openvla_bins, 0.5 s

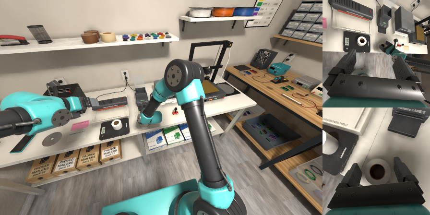R -143 87 859, -54 12 84, 70 -50 52, 82. L -346 -4 496, 16 -3 99, 93 -32 -16, 94. Camera 725, 0 -72 -70

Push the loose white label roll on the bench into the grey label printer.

128 130 130 128 128 128 222 128 128 128 128 128 128 255
